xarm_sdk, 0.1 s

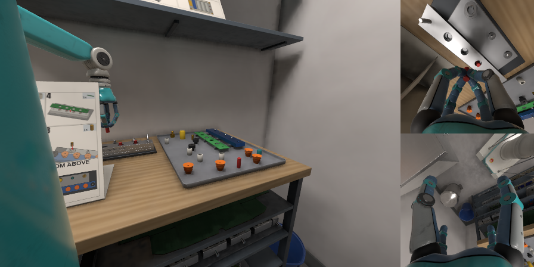R 447 -181 1048, 0 0 -100, 0 100 0, 126, tips 0 -73 123, 72 0 123, 0 72 123, -72 0 123. L 223 697 1008, -1 -5 -100, 32 95 -5, 7, tips 0 9 123, 11 0 122, 0 -11 122, -9 0 122. Base. Head 50 15. Camera 136 71 1118, 62 74 -26, 77 -64 0
right.set_servo_cartesian([447.5, -181.0, 1047.6, 180.0, -0.1, 180.0])
right.set_gripper_position(850)
right.move_thumb(0.0, -72.6, 123.2)
right.move_index(72.4, 0.0, 123.3)
right.move_middle(0.0, 72.4, 123.3)
right.move_ring(-72.4, 0.0, 123.3)
left.set_servo_cartesian([223.4, 697.0, 1008.5, -177.3, 0.2, 161.1])
left.set_gripper_position(44)
left.move_thumb(0.0, 8.9, 122.6)
left.move_index(11.0, 0.0, 122.2)
left.move_middle(0.0, -11.1, 122.2)
left.move_ring(-9.0, 0.0, 122.4)
base.move(0.0, 0.0, 0.0)
head.move(49.9, 15.0)

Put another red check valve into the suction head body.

right.set_servo_cartesian([447.8, -180.9, 1047.5, 180.0, -0.2, 180.0])
right.move_thumb(0.0, -72.5, 123.2)
right.move_index(72.3, 0.0, 123.3)
right.move_middle(0.0, 72.3, 123.3)
left.set_servo_cartesian([208.9, 709.4, 987.4, -177.1, -0.2, 162.8])
left.set_gripper_position(0)
left.move_thumb(0.0, -1.2, 116.7)
left.move_index(-3.9, 1.0, 113.3)
left.move_middle(0.0, 3.6, 113.5)
left.move_ring(5.1, 0.0, 114.2)
base.move(-0.1, 0.0, 0.0)
